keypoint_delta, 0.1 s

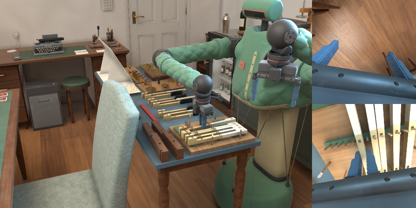R 207 683 1327, 3 100 1, 36 0 -93, 12. L 368 392 935, 0 100 0, 87 0 -49, 110. Camera 1557, -1 39 92, 100 2 0

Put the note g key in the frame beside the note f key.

R502504499501501490493501511 L500500500
